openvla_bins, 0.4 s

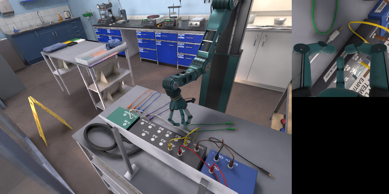R 199 155 801, 21 98 0, -39 9 -92, 25, tips 0 -21 137, 18 10 136, -18 10 136. Base. Camera 1503, -12 -79 -60

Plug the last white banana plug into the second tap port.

139 138 135 151 126 99 43 128 128 128 128 128 128 128 128 128 128 128 128
